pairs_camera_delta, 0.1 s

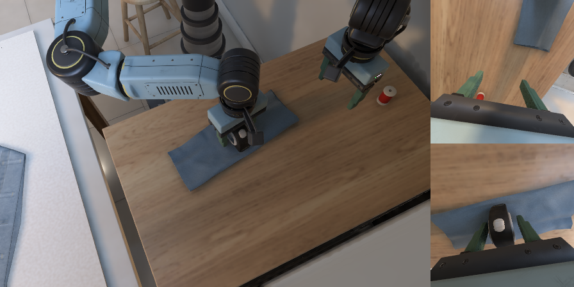R 47 -24 735, 3 42 91, -83 52 -21, 62. L 262 -117 697, 4 42 91, -53 -76 38, 80. Camera 685, -4 -43 -90

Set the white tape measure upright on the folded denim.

R: position x=+0 y=-2 z=-5 grip=+5 | L: position x=+0 y=+0 z=+0
